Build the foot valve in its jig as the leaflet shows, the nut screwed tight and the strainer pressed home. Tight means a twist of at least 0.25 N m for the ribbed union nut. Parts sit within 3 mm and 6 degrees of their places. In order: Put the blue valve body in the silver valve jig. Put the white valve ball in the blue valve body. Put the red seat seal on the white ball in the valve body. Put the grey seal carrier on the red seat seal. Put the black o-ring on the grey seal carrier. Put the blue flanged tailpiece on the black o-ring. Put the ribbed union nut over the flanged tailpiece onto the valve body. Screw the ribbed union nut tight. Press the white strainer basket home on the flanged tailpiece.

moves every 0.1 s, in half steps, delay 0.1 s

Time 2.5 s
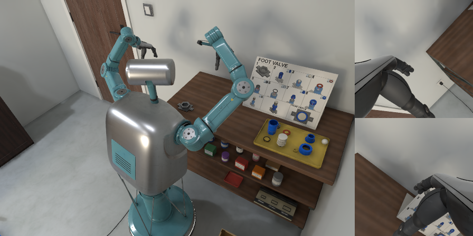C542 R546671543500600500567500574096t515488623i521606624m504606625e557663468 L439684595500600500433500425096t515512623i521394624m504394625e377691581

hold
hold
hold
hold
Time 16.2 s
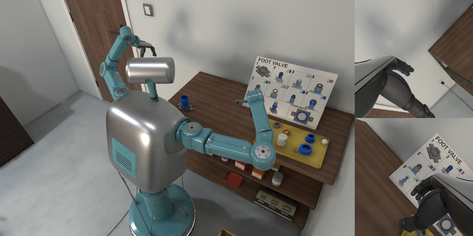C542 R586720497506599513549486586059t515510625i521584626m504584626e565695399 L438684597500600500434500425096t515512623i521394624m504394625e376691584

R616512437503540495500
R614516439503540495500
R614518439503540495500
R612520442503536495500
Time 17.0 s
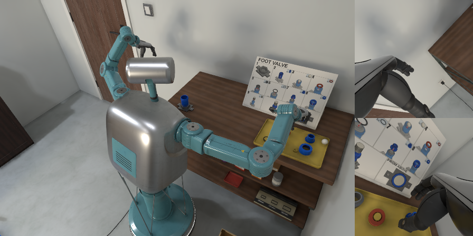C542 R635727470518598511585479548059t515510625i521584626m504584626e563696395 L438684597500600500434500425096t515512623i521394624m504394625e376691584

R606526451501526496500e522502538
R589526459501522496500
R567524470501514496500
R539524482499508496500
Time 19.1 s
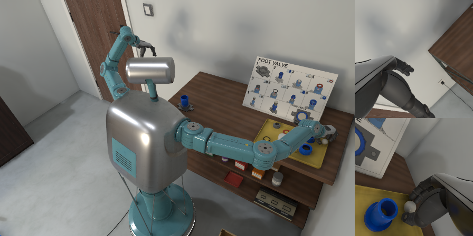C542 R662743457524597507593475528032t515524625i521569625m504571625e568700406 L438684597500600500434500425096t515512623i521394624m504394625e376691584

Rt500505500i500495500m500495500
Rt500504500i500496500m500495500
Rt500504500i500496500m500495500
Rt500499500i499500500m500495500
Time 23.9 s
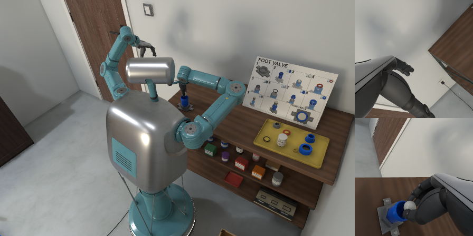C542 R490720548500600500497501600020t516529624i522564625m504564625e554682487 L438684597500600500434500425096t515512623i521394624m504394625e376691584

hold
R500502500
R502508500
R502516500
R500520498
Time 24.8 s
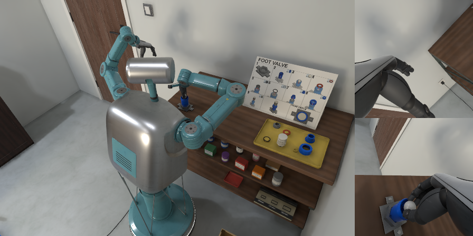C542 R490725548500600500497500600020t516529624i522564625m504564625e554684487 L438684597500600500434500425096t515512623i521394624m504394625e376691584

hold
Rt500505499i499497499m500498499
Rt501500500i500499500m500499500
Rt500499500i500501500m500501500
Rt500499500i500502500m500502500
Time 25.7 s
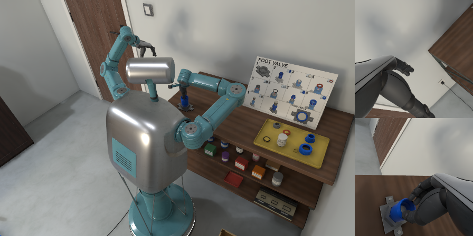C542 R490725548500600500497500600028t516525625i522568625m504568625e554684487 L438684597500600500434500425096t515512623i521394624m504394625e376691584

hold
hold
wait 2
R500492500
R500478500
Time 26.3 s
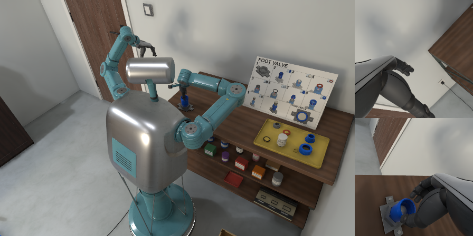C542 R490725548500600500497500600042t515518625i522575625m504575625e554684487 L438684597500600500434500425096t515512623i521394624m504394625e376691584

R500476500
R500488500
hold
hold
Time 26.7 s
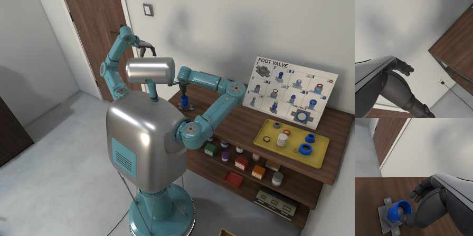C542 R490721548500600500497500600042t515518625i522575625m504575625e554682487 L438684597500600500434500425096t515512623i521394624m504394625e376691584

R500500500t500499500i499502501
Rt499493501i498509502m500490495
Rt499482501i496520501m501477480
Rt500475499i495523499m502471461
Rt501477497i496520496m502480457
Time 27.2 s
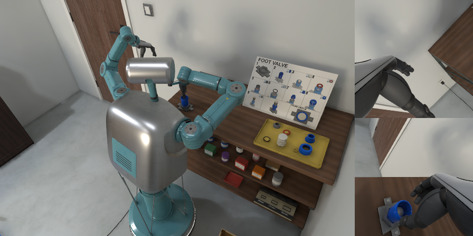C542 R490721548500600500497500600049t515511626i520585627m504563618e554682487 L438684597500600500434500425096t515512623i521394624m504394625e376691584

Rm501493472
hold
Rm500500496
hold
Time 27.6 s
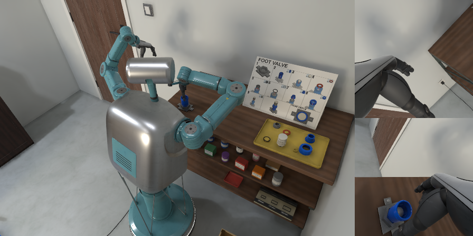C542 R490721548500600500497500600069t515489623i516601625m506544577e554682487 L438684597500600500434500425096t515512623i521394624m504394625e376691584

hold
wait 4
R526502486t500508501i500499500
R555506470500502500500t500514501i500493500
R586510453500510500500t500515500i500490500
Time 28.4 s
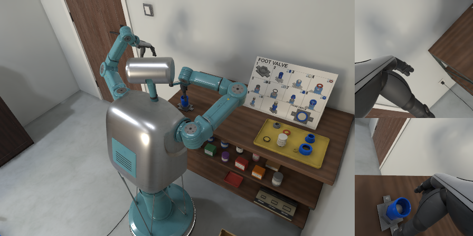C542 R493721546500600500497500600064t516492624i516599626m506544574e555683485 L438684597500600500434500425096t515512623i521394624m504394625e376691584

R605512443500516500500t500513493
R614510439500522500500t500514485i499491491e563512389
R617510437500526500500t500511484i500489484e551510383
R616512437500530500500t500505491i501490483
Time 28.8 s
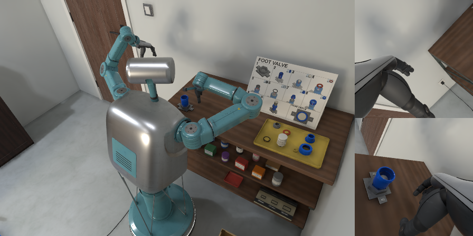C542 R519724533500600501513499599034t516514611i515582618m506544574e571687460 L438684597500600500434500425096t515512623i521394624m504394625e376691584

R614514437500530500500t500502497i500500499
R614514439500532498500t500505498i499501504m500500498
R616516439500534498500t499499501i499500499m501500500
R618514438500534498500t500501501i501495494m500500499
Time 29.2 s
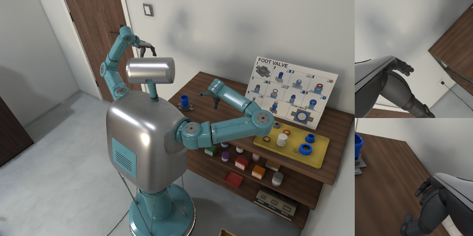C542 R540727521500600502532498595030t516517607i515581615m506544573e575690441 L438684597500600500434500425096t515512623i521394624m504394625e376691584

R620514438500534500500t500499499i500501497m500500501
R620514438500536500500t500499499i500502500
R618514438500536498500t500502499i500499500m500500499e481506418
R614514441500536498500t500504500i500495499m500500497e480502433
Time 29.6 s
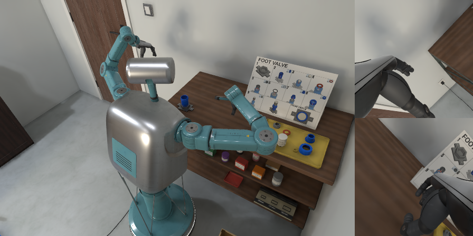C542 R565730508500600502555498583031t516516607i515580611m506544574e573694419 L438684597500600500434500425096t515512623i521394624m504394625e376691584

R612516442500536498500t501506499i501494498
R614518439500534498500i501495497m500500497
R617518437500532498500t500496500i500503498m500500503
R617516437502530498500
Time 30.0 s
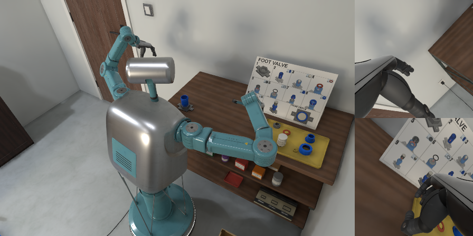C542 R589733495501600502574498567022t516521607i516573608m506544571e569695406 L438684597500600500434500425096t515512623i521394624m504394625e376691584

R617514437500528498500
R612512442500526498500m500500501
R603514448500522498500
R581518458500516498500
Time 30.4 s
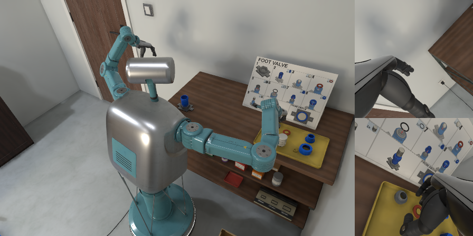C542 R613736482502600501586498551030t516516607i516578607m506544574e566696401 L438684597500600500434500425096t515512623i521394624m504394625e376691584

R553520472502510498500
R526514486502506498500
hold
hold
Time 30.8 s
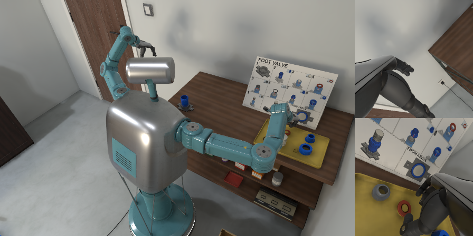C542 R623739477503600502589497545030t516516607i516578607m506544574e566697400 L438684597500600500434500425096t515512623i521394624m504394625e376691584

hold
R500500502
R500502502
R500518502
R502534502
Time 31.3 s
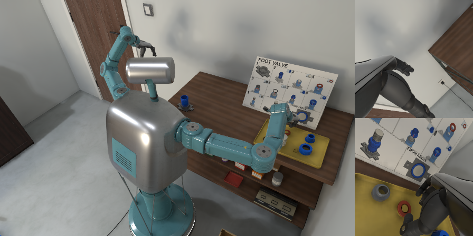C542 R623740477503600502589496545030t516516607i516578607m506544574e566697401 L438684597500600500434500425096t515512623i521394624m504394625e376691584

R502540502
R500536500
R500522500
hold
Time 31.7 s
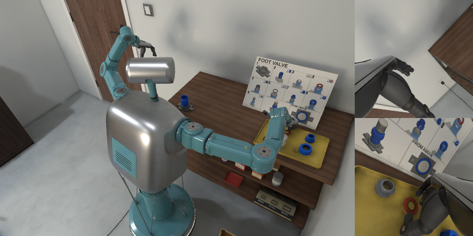C542 R624747477503600502589496545030t516516607i516578607m506544574e566699401 L438684597500600500434500425096t515512623i521394624m504394625e376691584

hold
hold
Rt500504499i500495500
hold
Ri501495500
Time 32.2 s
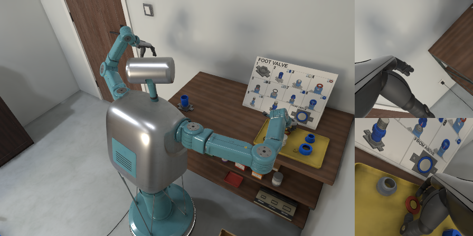C542 R624748477503600502589496545026t516518607i516574607m506544574e566699401 L438684597500600500434500425096t515512623i521394624m504394625e376691584

Rt501504500i501495500
Ri501495500
Ri500495500
Rt500498500i500499500
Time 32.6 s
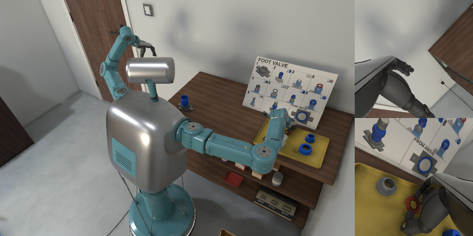C542 R624748477503600502589496545021t517521607i517570608m506544574e566699401 L438684597500600500434500425096t515512623i521394624m504394625e376691584

Rt499501499i500498499m500500498
Rm500500497
Rt500504499i500496499m500500497
Ri501496499m500500497
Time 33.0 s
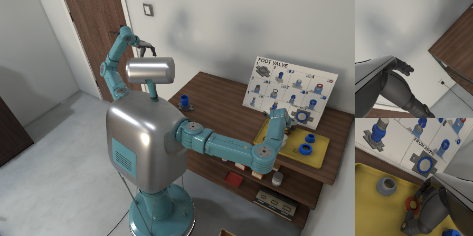C542 R624748477503600502589496545021t516521606i517570607m506544572e566699401 L438684597500600500434500425096t515512623i521394624m504394625e376691584

Rm500500497
R500502500m500500497
Rm500500497
R500498500
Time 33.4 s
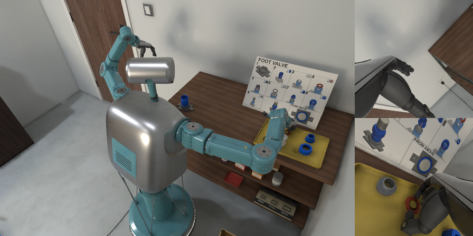C542 R624748477503600502589496545021t517522607i517570608m506544568e566699401 L438684597500600500434500425096t515512623i521394624m504394625e376691584

R500492500m500500497
R500480500
R498470500
R500462500
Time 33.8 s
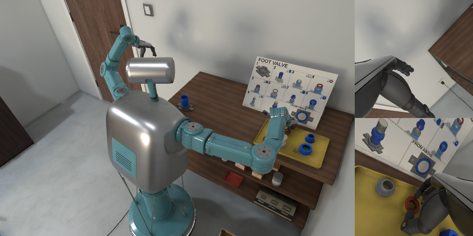C542 R624745477503600502589496545020t517522607i517570608m506544565e566698401 L438684597500600500434500425096t515512623i521394624m504394625e376691584

R500452500
R500458500
R500478500
hold
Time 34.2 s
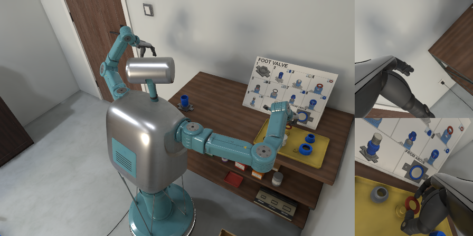C542 R623737477503600502589496545020t517522607i517570608m506544565e566697401 L438684597500600500434500425096t515512623i521394624m504394625e376691584

hold
R477494515
R449486529500496500500
R419478544498490500500e503492504
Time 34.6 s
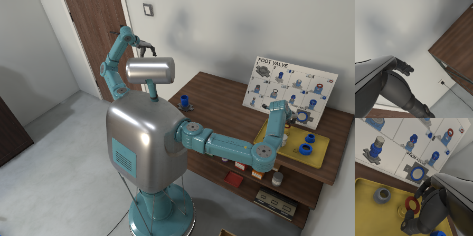C542 R620736479503600502589496545020t517522607i517570608m506544565e566697401 L438684597500600500434500425096t515512623i521394624m504394625e376691584

R400474552498484500500e506486509
R388472558500478502500
R382472562500474502500
R383474563500470502500
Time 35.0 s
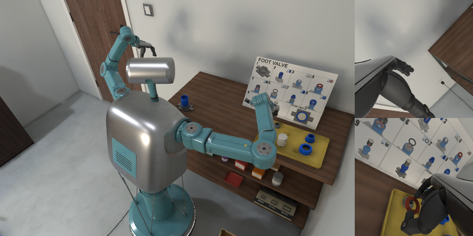C542 R599730490503600502583496556020t517522607i517570608m506544565e567695403 L438684597500600500434500425096t515512623i521394624m504394625e376692584

R383478563500468502500
R383480563500466502500
R381480564498466500500
R381480564498466500500
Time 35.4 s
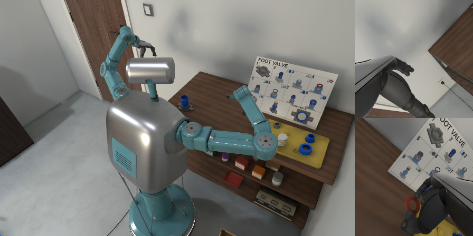C542 R574725504502600503567496574020t517522607i517570608m506544565e571693412 L438684597500600500434500425096t515512623i521394624m504394625e376691584

R381484566500464502500e515478583
R383488565500464502500
R383490563500464502500
R383492563500464502500
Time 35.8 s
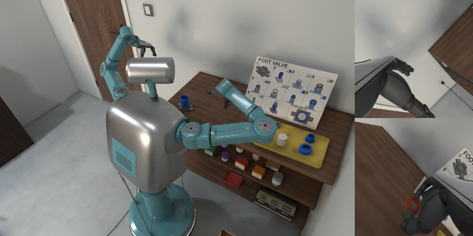C542 R549722517502600502546497589020t517522607i517570608m506544565e574689430 L438684597500600500434500425096t515512623i521394624m504394625e376691584

R383494563500464502500
R382498562500466500500
R380502562502468500500e470482611
R381502564502470502500t500501499m500501499e460486611
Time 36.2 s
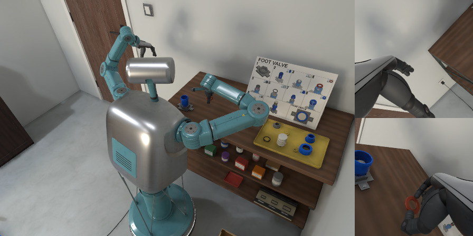C542 R521721532501600503520497598020t517522607i517570608m506544565e571685459 L438684597500600500434500425096t515512623i521394624m504394625e376691584

R384502563500472502500t500502499e449490609
R390506560500476502500
R397510554502480502500
R420518539502484502500
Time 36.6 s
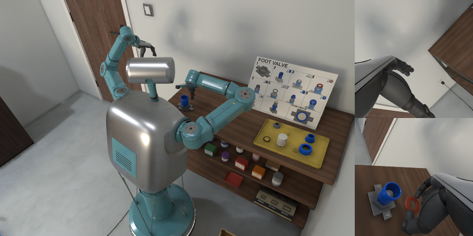C542 R500722544500600502504497600021t517522607i517570608m506545564e562684476 L438684597500600500434500425096t515512623i521394624m504394625e376691584

R448522527502490500500
R478516513
R495506505500498500500t500501500i500496499m500500501
Rm500499502
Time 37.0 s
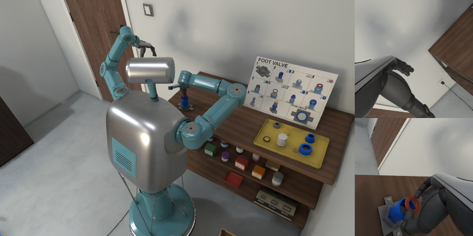C542 R490726549500600503497497600021t517522607i517570608m506545564e555685487 L438684597500600500434500425096t515512623i521394624m504394625e376691584

R502500500500500502500
Rm500499502
R502506498
R502512498
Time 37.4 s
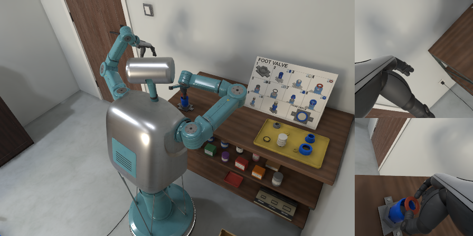C542 R490726549500600503497497600020t517522607i517570608m506544567e555686486 L438684597500600500434500425096t515512623i521394624m504394625e376691584

R502516500
R500516500
R500510500
R500504500
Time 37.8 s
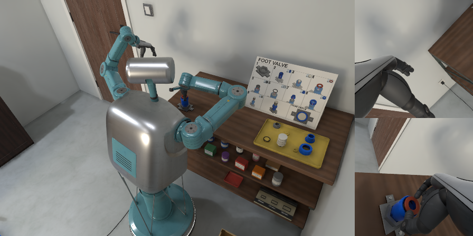C542 R491729548499600503497497600020t517522607i517570608m506544567e556687486 L438684597500600500434500425096t515512623i521394624m504394625e376691584

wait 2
Rt499500499i500498499
Rt501500500i500499500
Rt500499500i500501500
Rt500498500i500502500
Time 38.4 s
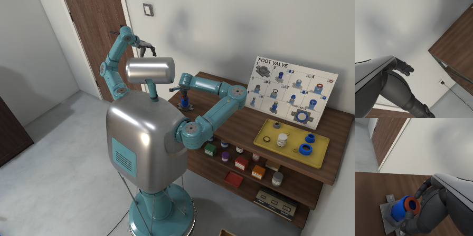C542 R491729548499600503497497600021t517521607i517570608m506544567e556688486 L438684597500600500434500425096t515512623i521394624m504394625e376691584

Rt499497500i499503500
Rt499494501i499508500m500500503
Rt499496500m500500505
Rm500500505
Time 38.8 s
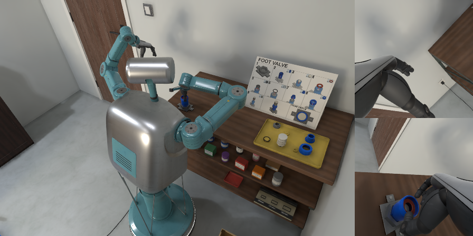C542 R491729548499600503497497600026t517518607i516573608m506543568e556688486 L438684597500600500434500425096t515512623i521394624m504394625e376691584

Rm500500504
hold
hold
Rm500500501
R509490496
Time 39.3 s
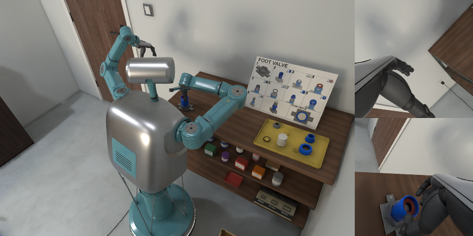C542 R491729548499600503497497600031t516515607i516578608m506543574e556688486 L438684597500600500434500425096t515512623i521394624m504394625e376691584

R528472486500504500500
R558466474500508500500
R594474460500512500500
R616486449500516500500
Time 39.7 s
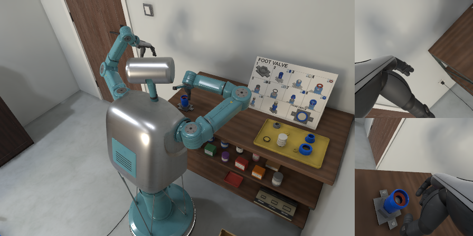C542 R499724545500600503501497600031t516515607i516578608m506543574e560685481 L438684597500600500434500425096t515512623i521394624m504394625e376691584

R623494442500520500500
R622498440500522500500
R624500439500524498500
R627502443500526498500
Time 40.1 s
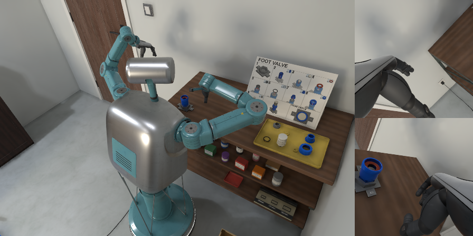C542 R525723532500600504516496599031t516515607i516578608m506543574e572688458 L438684597500600500434500425096t515512623i521394624m504394625e376691584

R625504445500526500500
R624506447500526500500e504510393
R624508447500526498500
R622508448500528498500
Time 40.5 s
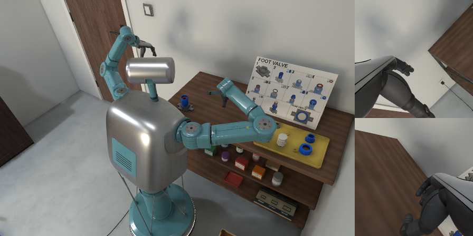C542 R552724521501600505534495594031t516515607i516578608m506543574e575691433 L438684597500600500434500425096t515512623i521394624m504394625e376691584

R621514444500528498500
R623516444500526498500
R620520440500526500500
R619524442502524500500
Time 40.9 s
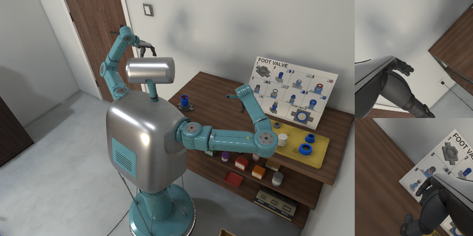C542 R581727507502600504554495584031t516515607i516578608m506543574e571695413 L438684597500600500434500425096t515512623i521394624m504394625e376691584

R619526444502522498500
R618530449500520498500
R613532452500518498500
R594532460500514498500
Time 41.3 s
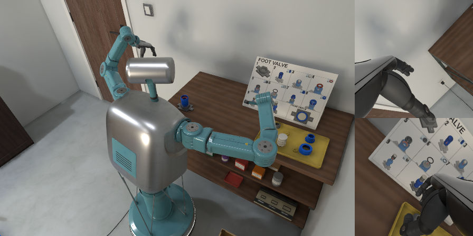C542 R603732497503600504564495577031t516515607i516578608m506543574e569696407 L438684597500600500434500425096t515512623i521394624m504394625e376691584

R568532472500510498500
R539526484
R517514492
hold
